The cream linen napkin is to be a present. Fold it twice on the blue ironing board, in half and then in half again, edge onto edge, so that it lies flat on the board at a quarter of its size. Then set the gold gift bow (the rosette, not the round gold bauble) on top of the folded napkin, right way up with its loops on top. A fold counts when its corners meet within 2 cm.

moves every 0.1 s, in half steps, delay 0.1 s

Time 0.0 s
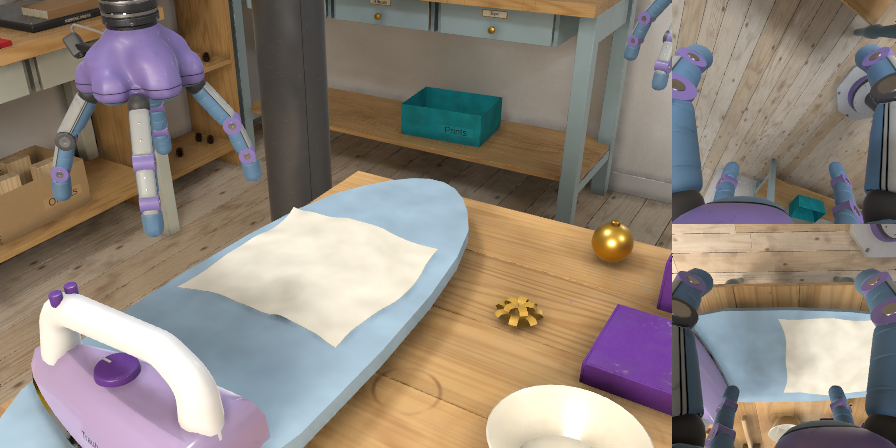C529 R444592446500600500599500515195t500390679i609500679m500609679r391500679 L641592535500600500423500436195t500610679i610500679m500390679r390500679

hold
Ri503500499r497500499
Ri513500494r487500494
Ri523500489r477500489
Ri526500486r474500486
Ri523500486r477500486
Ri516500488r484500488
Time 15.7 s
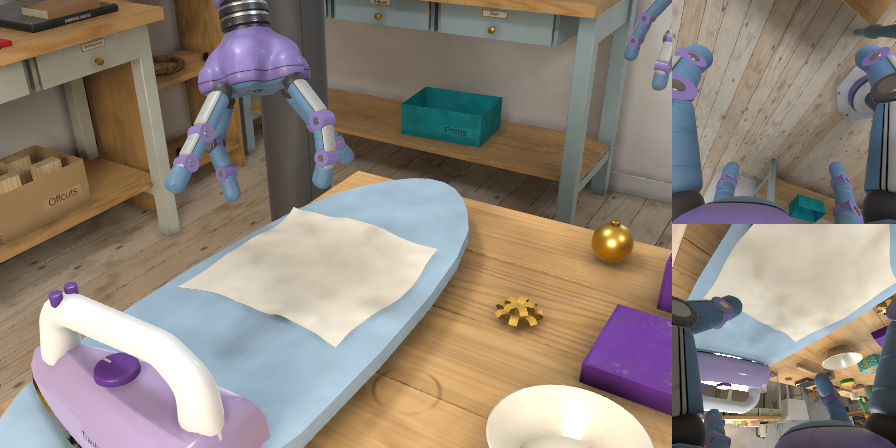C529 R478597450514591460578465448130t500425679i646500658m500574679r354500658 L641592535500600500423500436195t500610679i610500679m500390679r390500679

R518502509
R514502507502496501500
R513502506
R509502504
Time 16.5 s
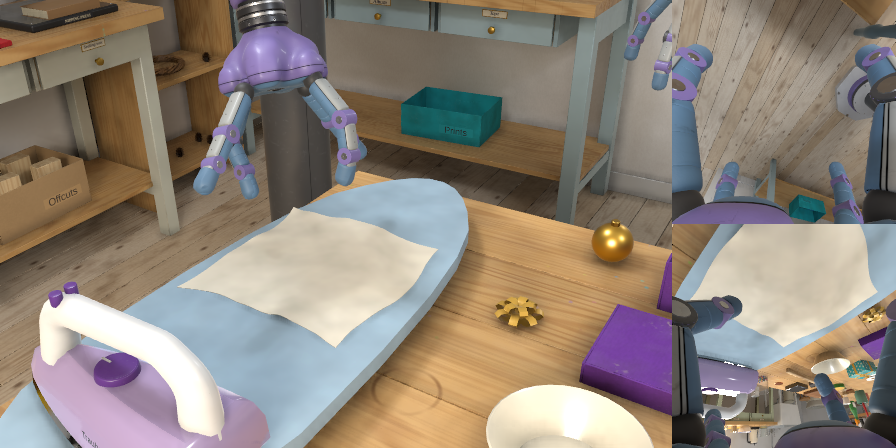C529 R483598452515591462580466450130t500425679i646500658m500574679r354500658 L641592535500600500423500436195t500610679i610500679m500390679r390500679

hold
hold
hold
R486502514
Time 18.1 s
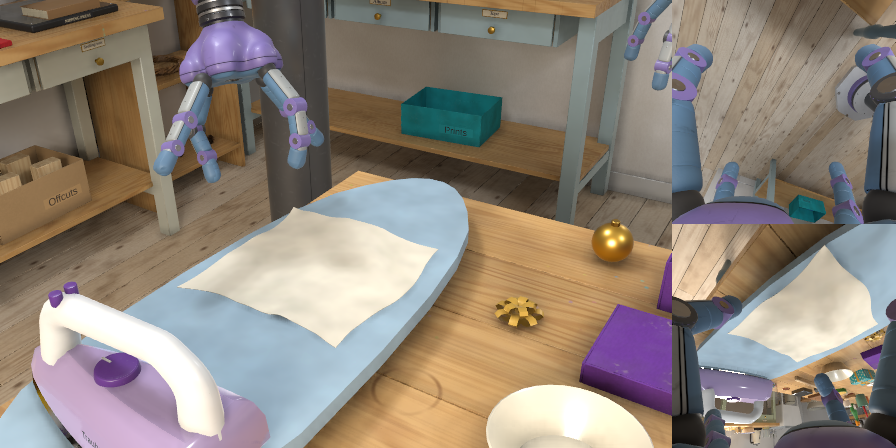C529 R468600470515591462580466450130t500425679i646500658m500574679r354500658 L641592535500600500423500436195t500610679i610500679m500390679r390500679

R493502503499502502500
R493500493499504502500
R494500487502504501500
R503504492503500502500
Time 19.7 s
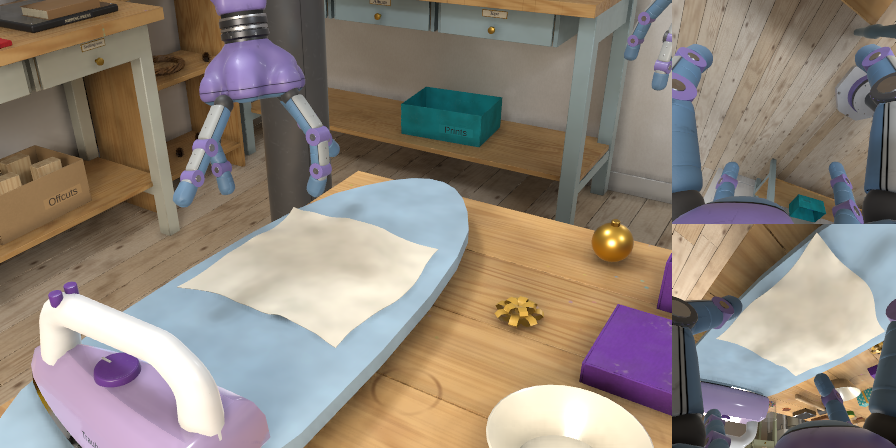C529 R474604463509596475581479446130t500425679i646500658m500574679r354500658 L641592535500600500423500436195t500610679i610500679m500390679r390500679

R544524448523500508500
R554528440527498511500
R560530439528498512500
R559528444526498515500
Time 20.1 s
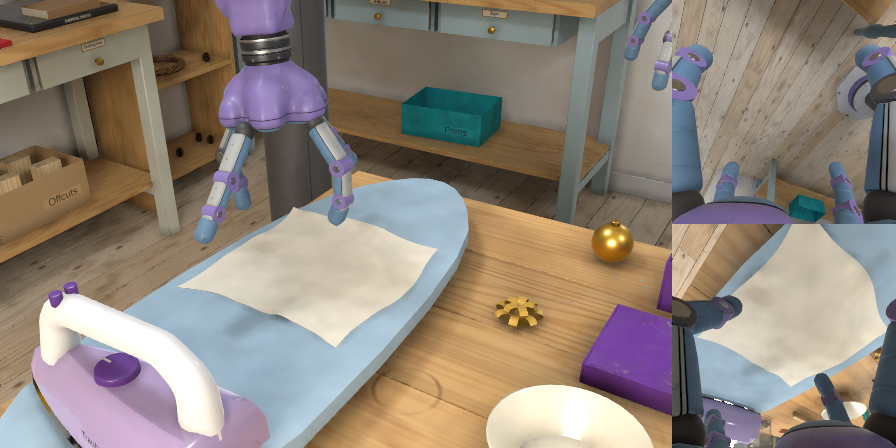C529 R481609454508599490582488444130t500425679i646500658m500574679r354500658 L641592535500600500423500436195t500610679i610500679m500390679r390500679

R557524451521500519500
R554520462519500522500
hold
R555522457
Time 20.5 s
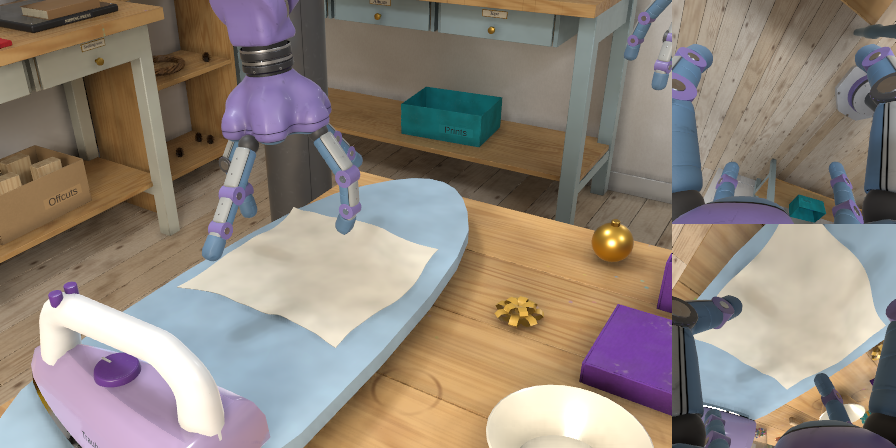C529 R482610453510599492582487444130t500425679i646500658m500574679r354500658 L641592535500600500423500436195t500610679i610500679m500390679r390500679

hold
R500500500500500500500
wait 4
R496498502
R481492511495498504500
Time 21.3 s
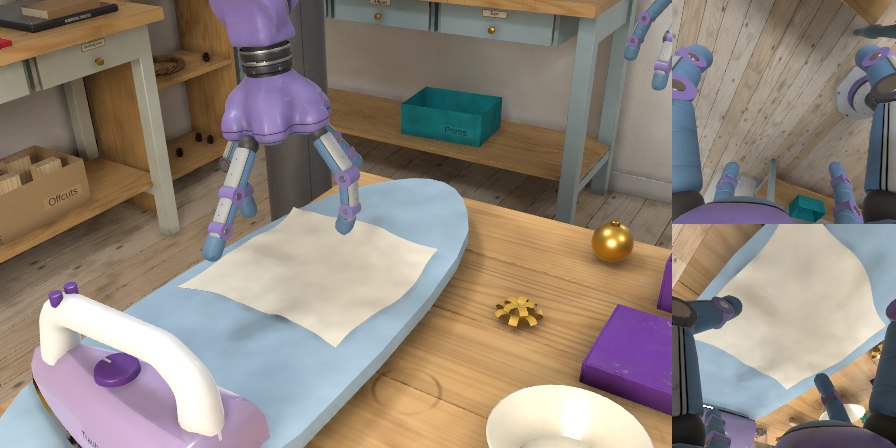C529 R482610453510599492582487444130t500425679i646500658m500574679r354500658 L641592535500600500423500436195t500610679i610500679m500390679r390500679

R465484520488496507500
R457478529484496509500
R454476529484496509500
R452478528484496509500
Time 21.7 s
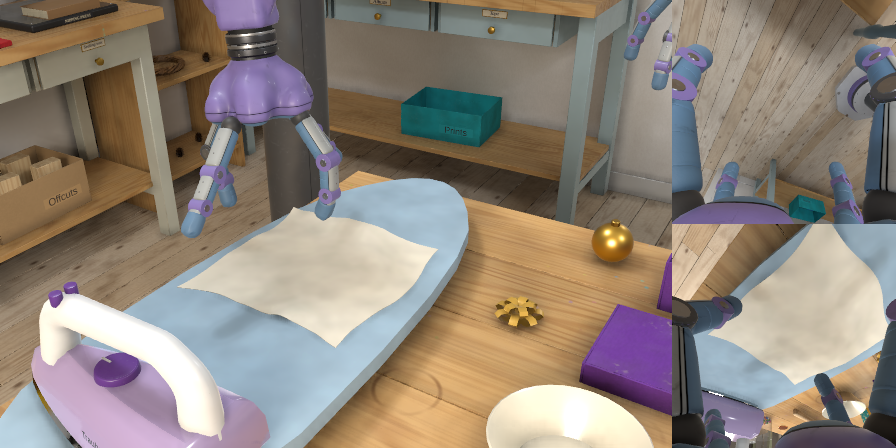C529 R473605458505598482584486448130t500425679i646500658m500574679r354500658 L641592535500600500423500436195t500610679i610500679m500390679r390500679

R452478528484496509500
R459480525484496509500
R464482522486496507500
R465484520488496507500
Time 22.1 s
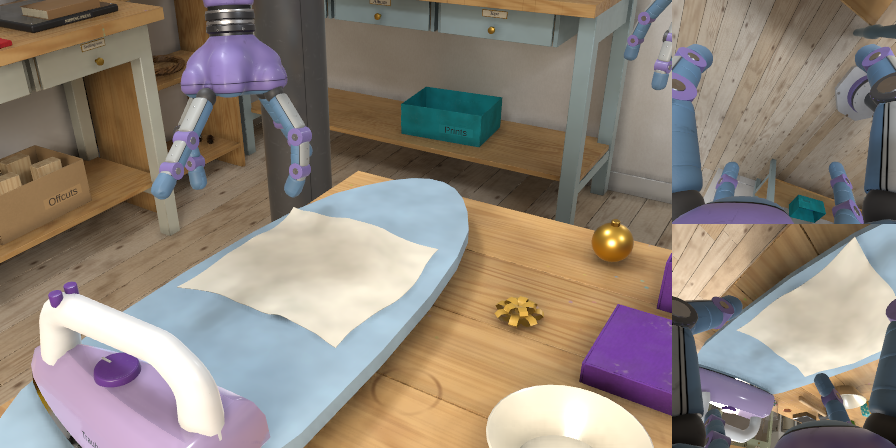C529 R465601463501596473586485452130t500425679i646500658m500574679r354500658 L641592535500600500423500436195t500610679i610500679m500390679r390500679

R465486520490498508500
R466486518490498508500
R474488514491498506500
R481492511493498503500
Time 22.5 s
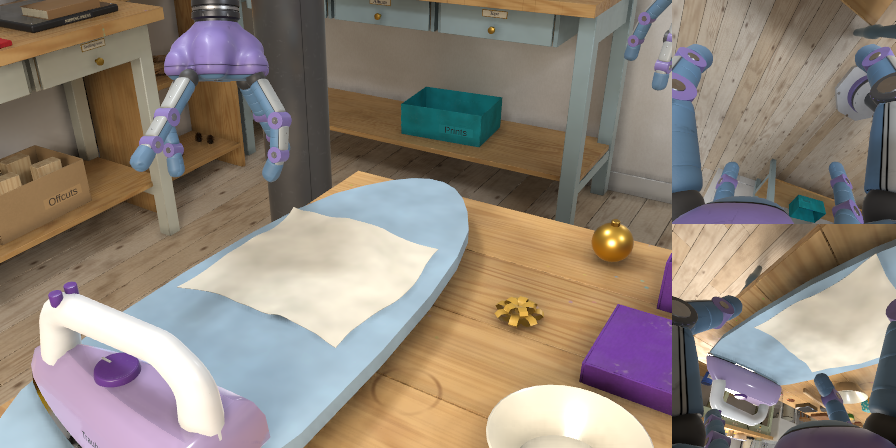C529 R458598467497594465588486455130t500425679i646500658m500574679r354500658 L641592535500600500423500436195t500610679i610500679m500390679r390500679

R484494509495498504500
R486496507495500504500
R488496507495500504500
R494496506
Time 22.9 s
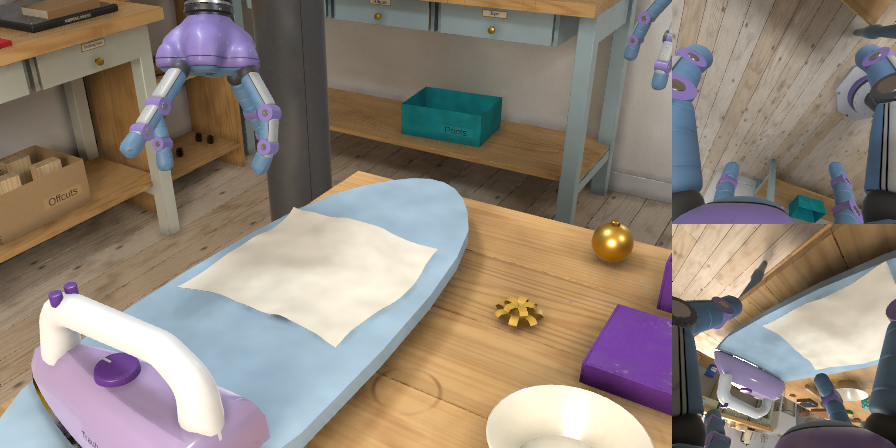C529 R455597468496592462589486456130t500425679i646500658m500574679r354500658 L641592535500600500423500436195t500610679i610500679m500390679r390500679

hold
hold
hold
R520520521506502487500
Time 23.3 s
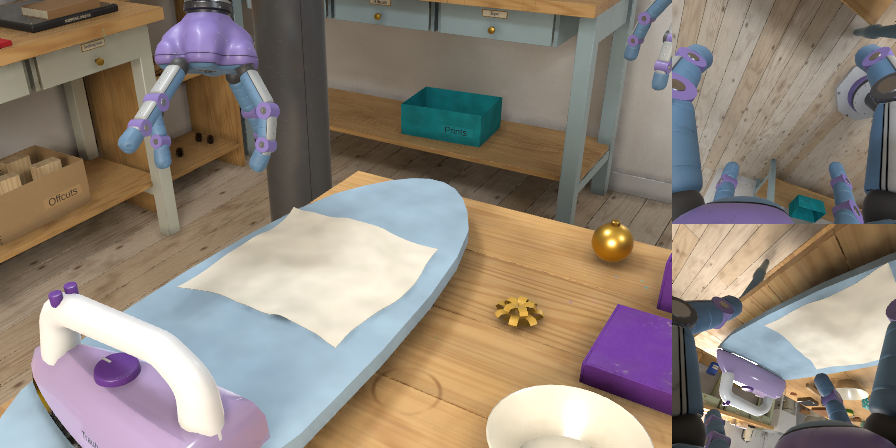C529 R455596469495592461589486457130t500425679i646500658m500574679r354500658 L641592535500600500423500436195t500610679i610500679m500390679r390500679

R540538541514504476500
R542540542515506474500
R537530532512506479500
R537524527512506479500
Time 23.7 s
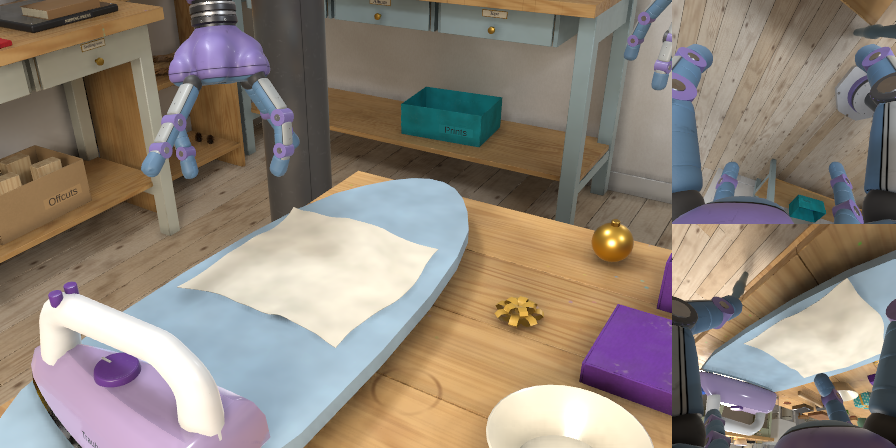C529 R462603476508595469585477452130t500425679i646500658m500574679r354500658 L641592535500600500423500436195t500610679i610500679m500390679r390500679

R542524528513506480500
R548524529514508478500
R559526534517508475500
R558524529514508478500
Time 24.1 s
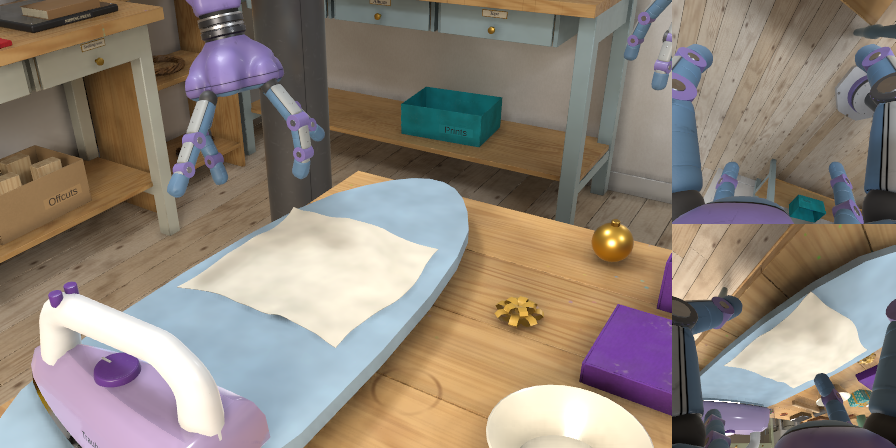C529 R472608483522595478577469445130t500425679i646500658m500574679r354500658 L641592535500600500423500436195t500610679i610500679m500390679r390500679

R548518518510506485500
R538512511507504490500
R523506506
R507502500499500497500
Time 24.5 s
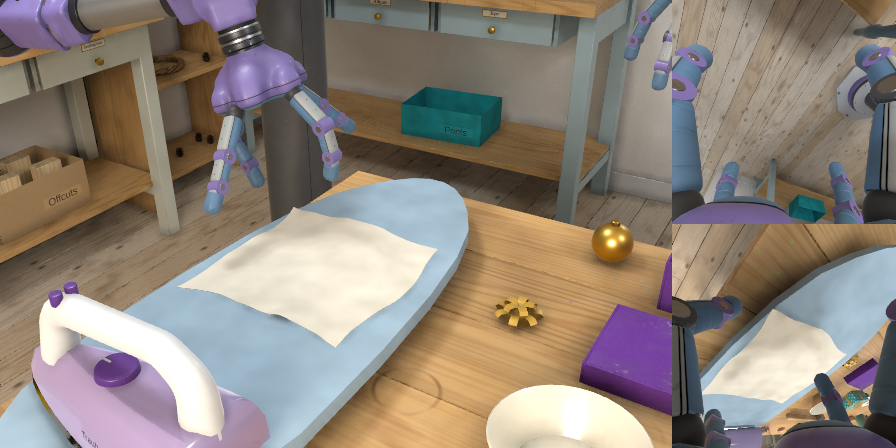C529 R481611486529594483573467441130t500425679i646500658m500574679r354500658 L641592535500600500423500436195t500610679i610500679m500390679r390500679

hold
hold
R504500479502500504500
R509500458505498511500
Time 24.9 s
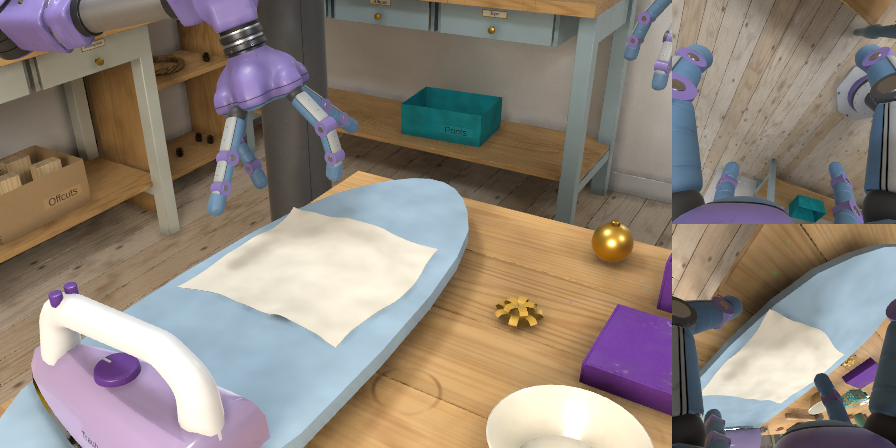C529 R481611484529594483573467441130t500425679i646500658m500574679r354500658 L641592536500600500423500436195t500610679i610500679m500390679r390500679

R516502441507498514500
R519502428509498516500
R520502420508496517500
R522506414508496520500
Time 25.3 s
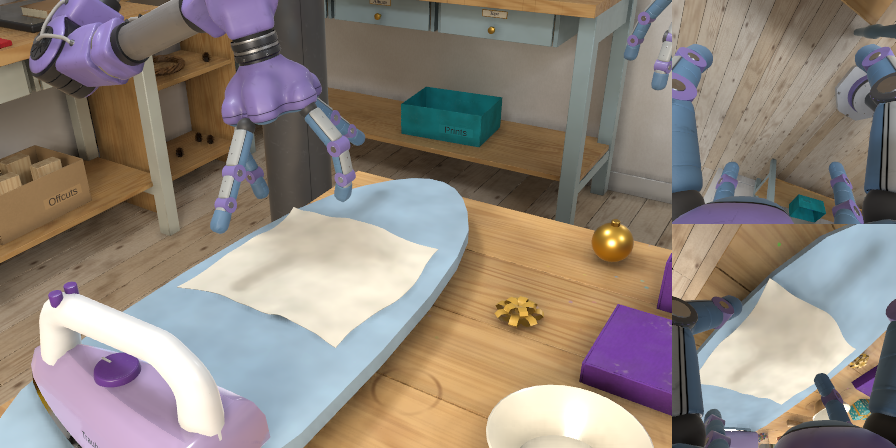C529 R484611470520598490578478441130t500425679i646500658m500574679r354500658 L641592535500600500423500436195t500610679i610500679m500390679r390500679

R523512412509496523500
R523520419508496520500
R518528433507496519500
R513532448506498516500
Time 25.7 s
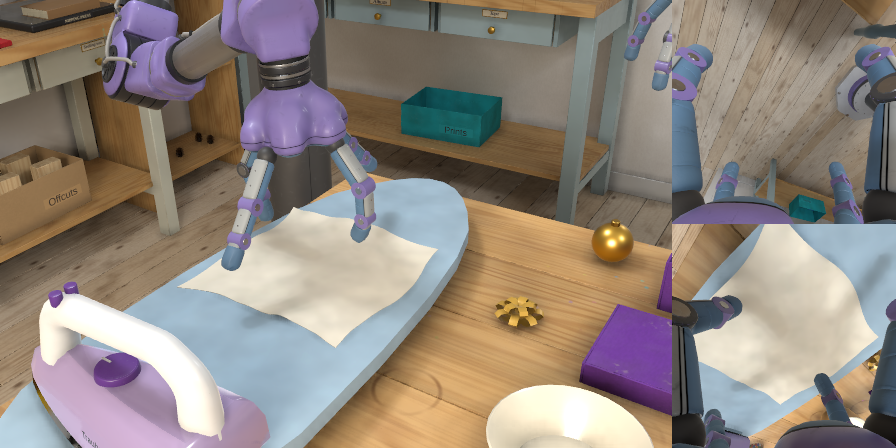C529 R487615454506600498582494443130t500425679i646500658m500574679r354500658 L641592535500600500423500436195t500610679i610500679m500390679r390500679

R511530459504498512500
R506518477502500508500
R501506491
hold
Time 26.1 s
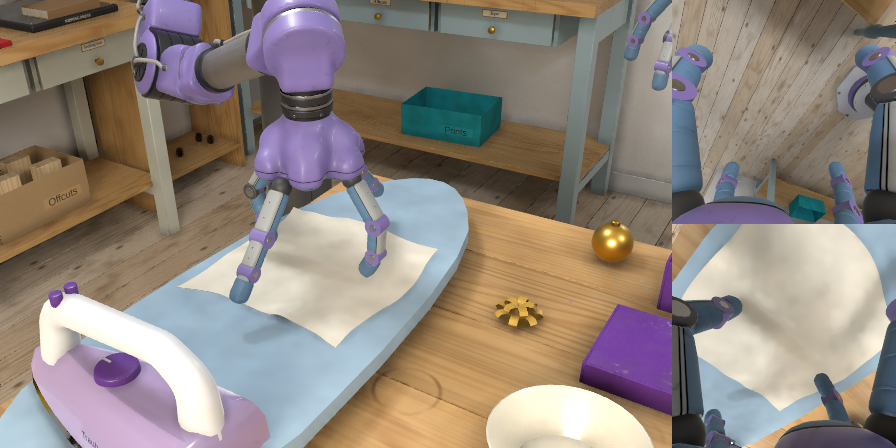C529 R489620448500600501582501443130t500425679i646500658m500574679r354500658 L641592535500600500423500436195t500610679i610500679m500390679r390500679

R498502499497500501500
hold
hold
R500502500
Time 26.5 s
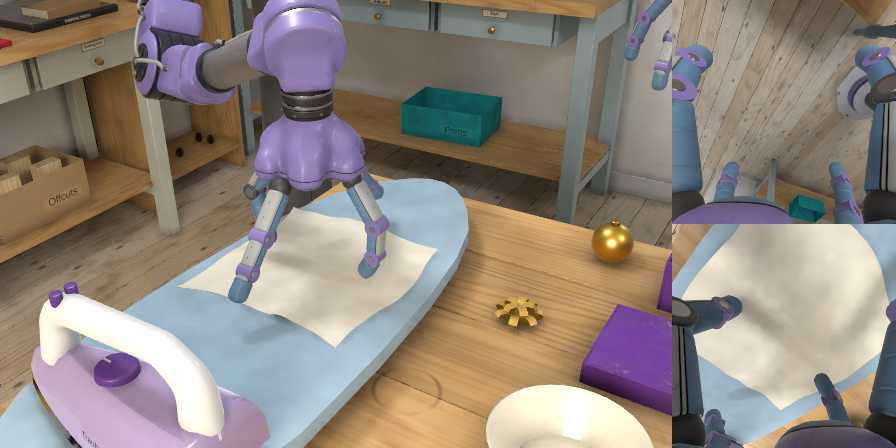C529 R488620448500600500582500443130t500425679i646500658m500574679r354500658 L641592535500600500423500436195t500610679i610500679m500390679r390500679

R501506503
R501510503
R501512503498498499500
R500512500
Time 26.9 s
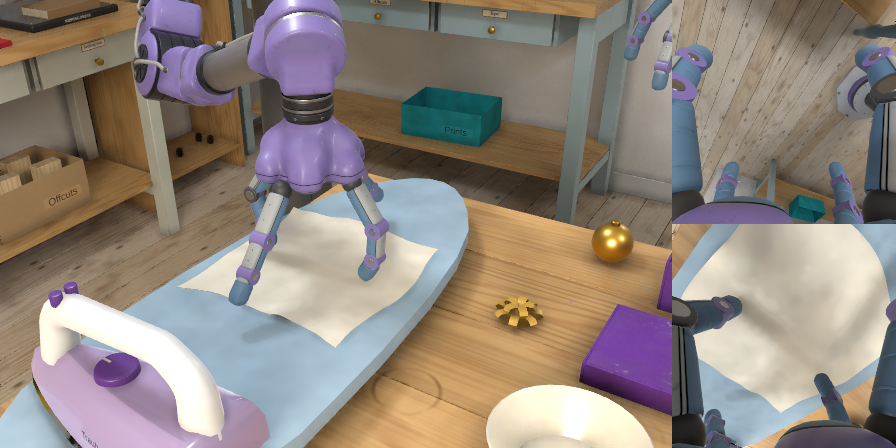C529 R488621449500600500582500443130t500425679i646500658m500574679r354500658 L641592535500600500423500436195t500610679i610500679m500390679r390500679

R500510500500500500500
R500510500
R500512500
R500514500
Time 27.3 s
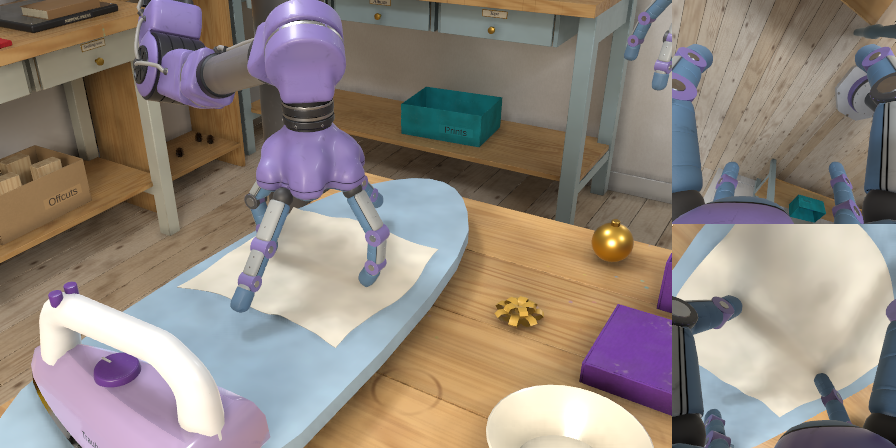C529 R489624449500600500583500444130t500425679i646500658m500574679r354500658 L641592535500600500423500436195t500610679i610500679m500390679r390500679

R500500500
hold
Rm500501500
hold
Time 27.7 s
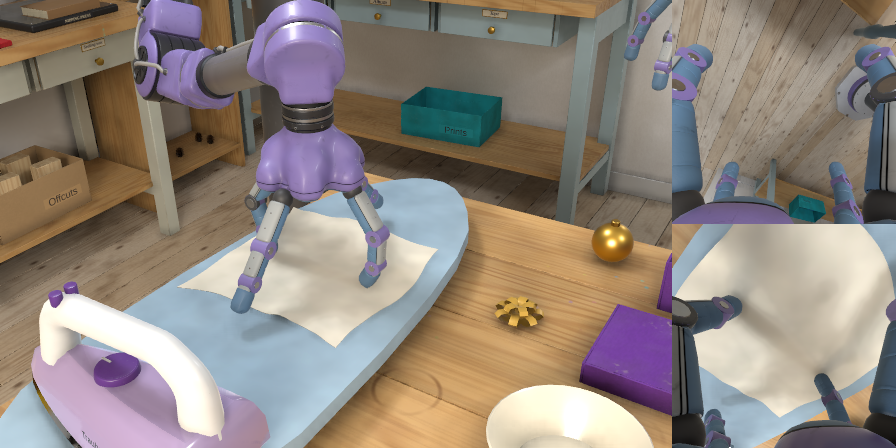C529 R489624449500600500583500444130t500425679i646500658m500575679r354500658 L641592535500600500423500436195t500610679i610500679m500390679r390500679

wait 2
R498500503
R485502512500506500500
R472504524500512500500
R466506530500512500500
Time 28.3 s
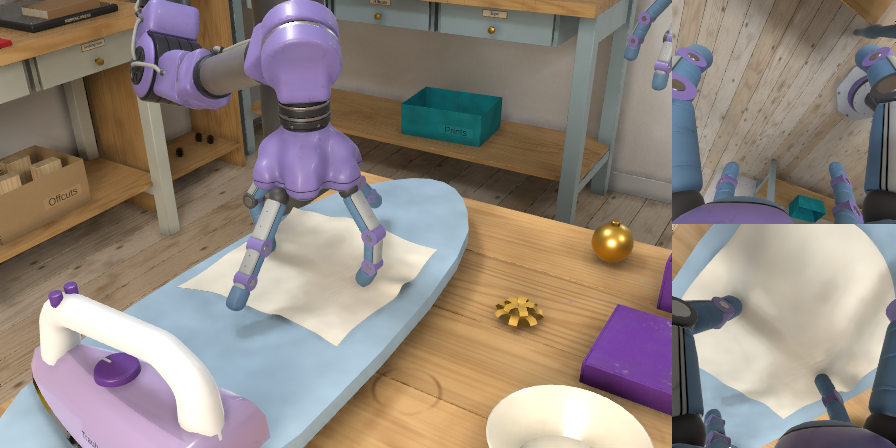C529 R487624450500600499581499441131t500425679i646500658m500575679r354500658 L641592535500600500423500436195t500610679i610500679m500390679r390500679

R467508528502512501500
R479510517
R490508508
R498508503m499497501
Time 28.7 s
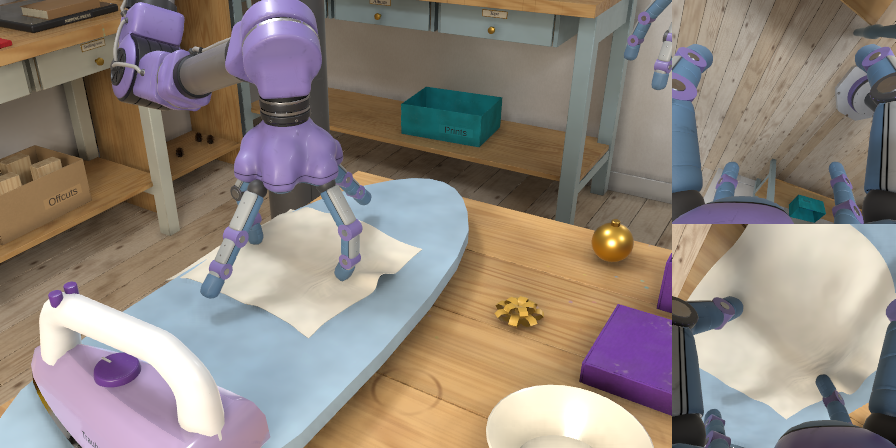C529 R482624455500600499577499436132t500426679i646500658m500577678r354500658 L641592536500600500423500436195t500610679i610500679m500390679r390500679

hold
Rt500498500m500495501
hold
Rt500499500m500497500
R493508510t500504500i499500501m500494500r501500501
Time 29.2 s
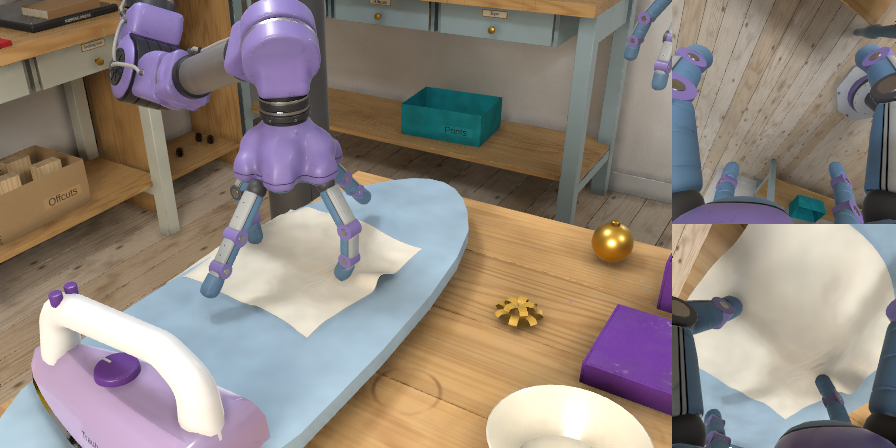C529 R482624455501600499577499436132t500425679i646500658m500577679r354500658 L641592535500600500423500436195t500610679i610500679m500390679r390500679

R488508518t500508500i495500504m500489500r505500504
R489506517t500509500i491500508m500488500r509500508
R494504508
R499496502t500504500i492500506m500493500r508500506
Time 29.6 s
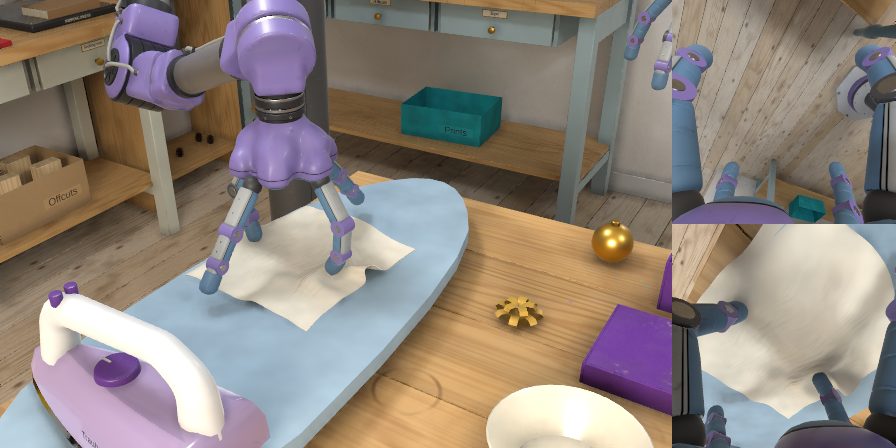C529 R480624457500600499577499436114t500434679i639500664m500568678r361500664 L641592535500600500423500436195t500610679i610500679m500390679r390500679

R500488500t500504500
R500480500i498500501r502500501
R500478500t500489500i511500491m500510500r489500491
R500484500i512500490r488500490
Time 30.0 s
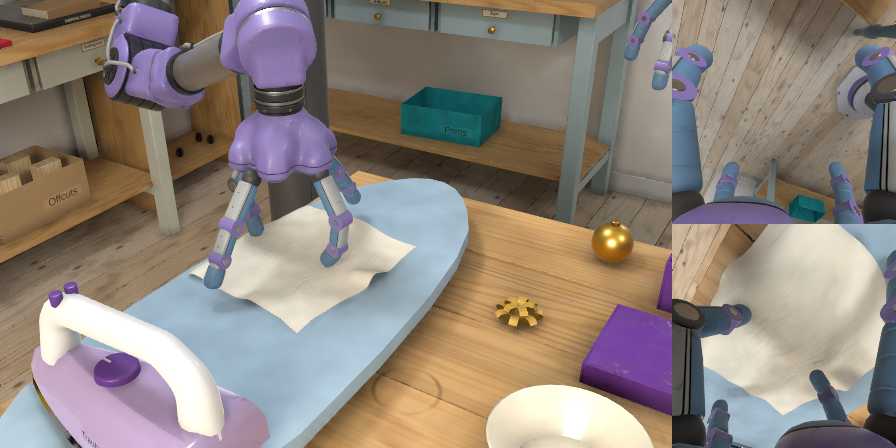C529 R480621457500600500577500436107t500437679i634500667m500564679r366500667 L641592535500600500423500436195t500610679i610500679m500390679r390500679

hold
hold
hold
hold
R497496519492504494500t500511500m500489500
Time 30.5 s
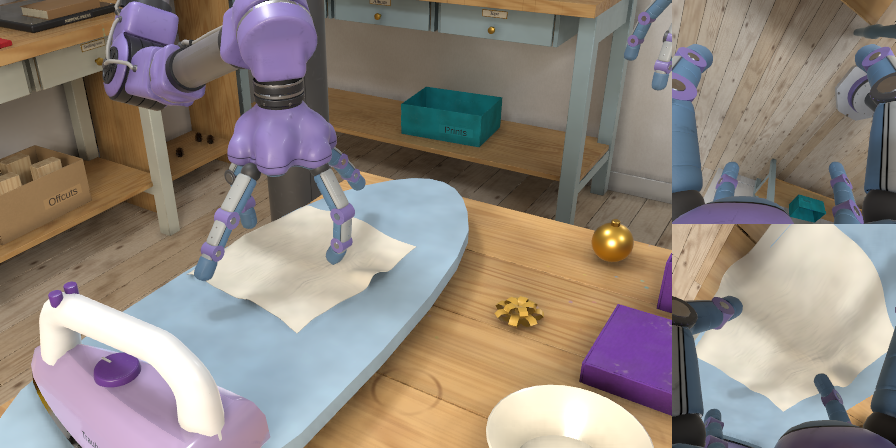C529 R480619457500600500577500436129t500425679i645500658m500574679r355500658 L641592535500600500423500436195t500610679i610500679m500390679r390500679

R492490540485508490500t500513500m500488500
R490486558479510488500t500512500m500488500
R491484564476510486500t500512500m500488500
R491486571475510483500t500512500m500488500
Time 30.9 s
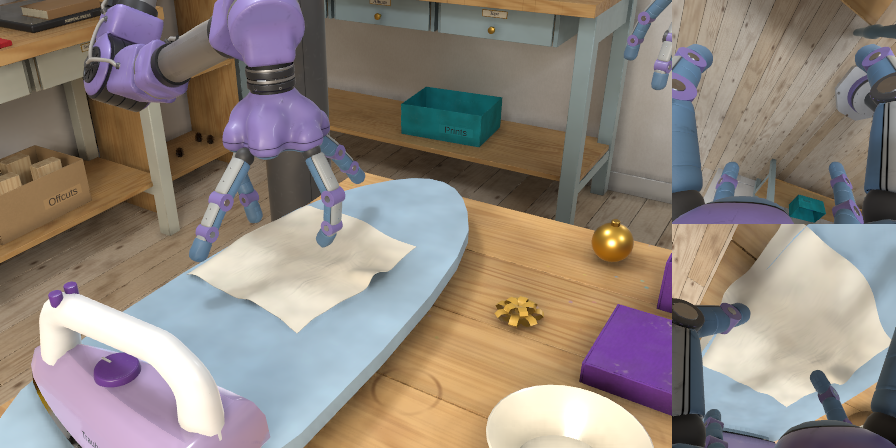C529 R479617466506599487573487433105t500438679i645500658m500563679r355500658 L641592535500600500423500436195t500610679i610500679m500390679r390500679

R487488573475510481500t500511500m500488500
R488494569473510479500t500506498i499500502m500490498r501500502
R488498564473508479500t500502500i501500500m500497500r499500500
R491510549478504478500t500507498i498500502m500490497r502500502
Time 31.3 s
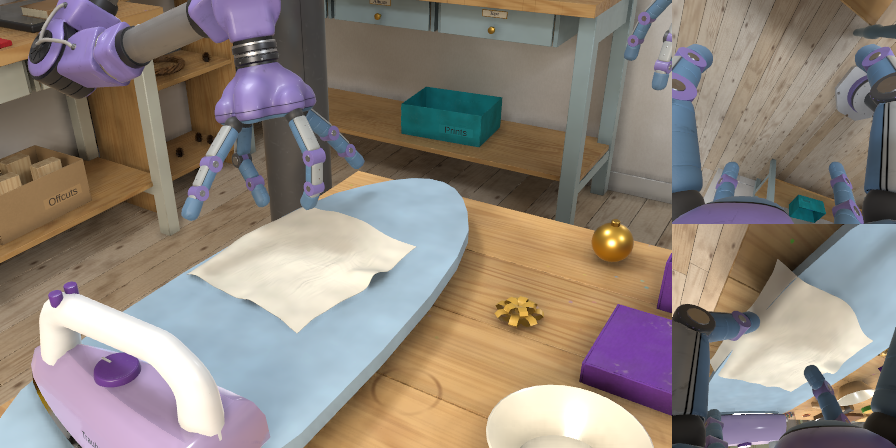C529 R477615480517593467564464432080t500450678i645500658m500550678r355500658 L641592535500600500423500436195t500610679i610500679m500390679r390500679

R490524529483500479500t500516496i493500506m500479494r507500506
R490534515486498478500t500503500i499500500m500495500r501500500
R493538510486496478500t500494502i505500496m500507503r495500496
R499538504487494477500i509500492r491500492
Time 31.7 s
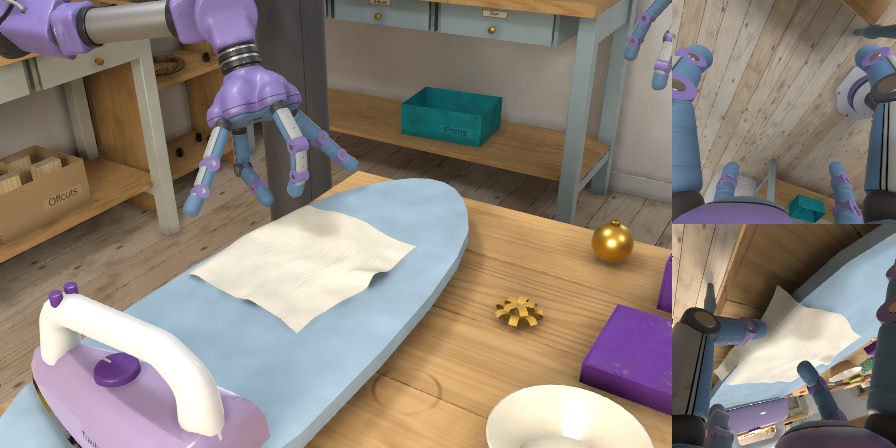C529 R475620486529584454557446438059t500459676i639500664m500538675r361500664 L641592535500600500423500436195t500610679i610500679m500390679r390500679

R503538495488494478500m500509502
R511530483491494482500
R516522477494496487500i503500497r497500497
R518512473498496492500
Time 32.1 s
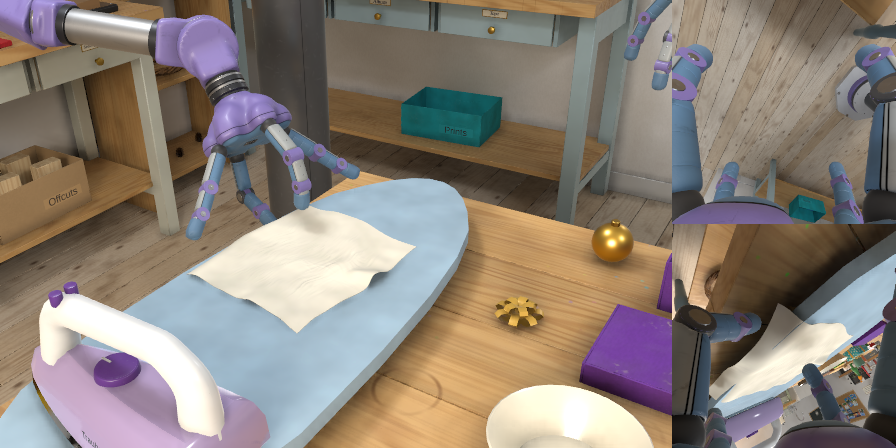C529 R477625485541576450551435444079t500451679i644500659m500549679r355500659 L641592535500600500423500436195t500610679i610500679m500390679r390500679

R517506478
R512504486501498498500
hold
R498500499
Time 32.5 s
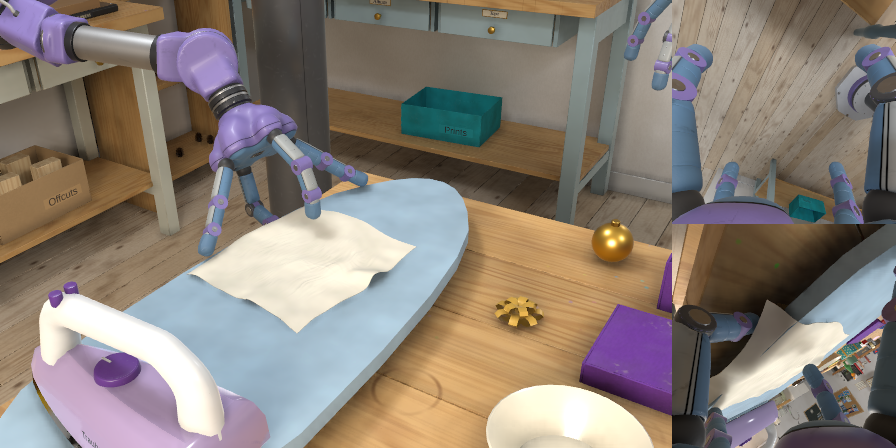C529 R480627481545574451550433445079t500451679i644500660m500550679r356500660 L641592535500600500423500436195t500610679i610500679m500390679r390500679

hold
hold
Ri502500498m500499500r498500498
R495502504t500504500m500495500
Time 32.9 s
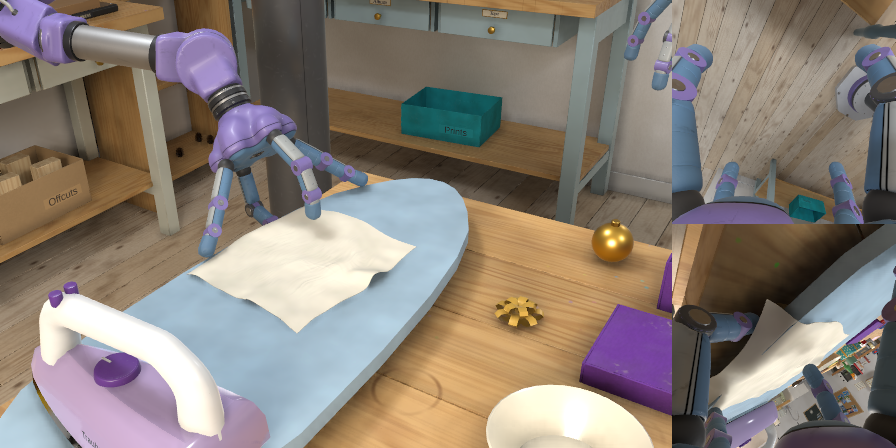C529 R480627481546574451550433445079t500451679i644500660m500550679r356500660 L641592535500600500423500436195t500610679i610500679m500390679r390500679

R490504508
R491504511501500503500t500504500m500495500
R492502509t500504500m500495500
R494500508500500500500t500504500m500495500
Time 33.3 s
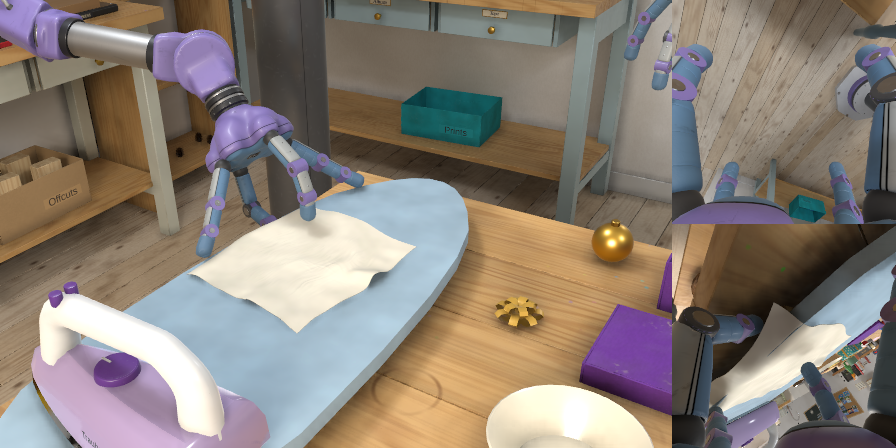C529 R478628482545574451550433445071t500454678i643500661m500545679r357500661 L641592535500600500423500436195t500610679i610500679m500390679r390500679

R493498507t500504500m500495500
R493498507t500504500m500495500
R494496506t500504500m500495500
R494494506499502502500t500504500m500495500
